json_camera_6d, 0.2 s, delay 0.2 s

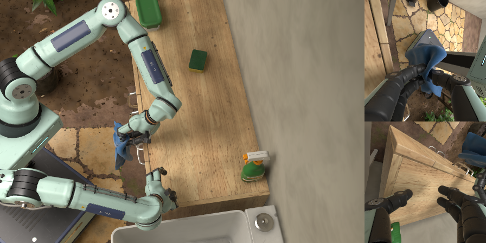R -58 230 1700, 18 -18 97, -53 -84 -6, 60, tips 0 -42 176, 15 40 178, -15 40 178. L -209 65 1775, -57 44 70, -81 -14 -57, 0, tips 0 14 176, 15 -6 177, -15 -5 177. Camera 2509, 1 -44 -90
{"right": {"position": [-0.058, 0.230, 1.700], "rotation": [-0.827, 0.504, 0.249, -0.533, -0.844, -0.061], "gripper": 0.060, "thumb": [0.000, -0.042, 0.176], "index": [0.015, 0.040, 0.178], "middle": [-0.015, 0.040, 0.178]}, "left": {"position": [-0.209, 0.065, 1.775], "rotation": [0.150, 0.889, -0.432, -0.811, -0.139, -0.568], "gripper": 0.000, "thumb": [0.000, 0.014, 0.176], "index": [0.015, -0.006, 0.177], "middle": [-0.015, -0.005, 0.177]}}

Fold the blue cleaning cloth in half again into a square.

{"right": {"position": [-0.057, 0.230, 1.700], "rotation": [-0.827, 0.504, 0.248, -0.533, -0.844, -0.062], "gripper": 0.060, "thumb": [0.000, -0.042, 0.176], "index": [0.015, 0.040, 0.178], "middle": [-0.015, 0.041, 0.178]}, "left": {"position": [-0.166, 0.065, 1.791], "rotation": [0.150, 0.887, -0.438, -0.823, -0.133, -0.552], "gripper": 0.000, "thumb": [0.000, -0.014, 0.161], "index": [0.015, 0.014, 0.167], "middle": [-0.015, 0.016, 0.167]}}
